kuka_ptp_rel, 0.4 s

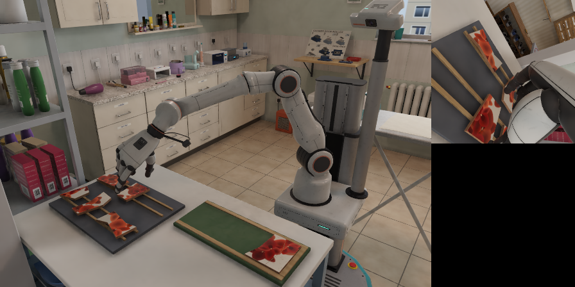R joints 43 19 87 6 38 -69, 594 -473 80, -3 -40 -91, 100 -4 -1, 79, tips 21 -2 177, 21 135 178, 9 62 105, -14 57 94, -31 55 84. Torso joints 359. Base. Camera 1244 387 686, -73 -55 -41, -59 81 -2

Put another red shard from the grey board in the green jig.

PTP_REL {A1 1.10, A2 1.45, A3 0.46, A4 4.81, A5 -2.62, A6 -6.20}
GRIP(78.6)
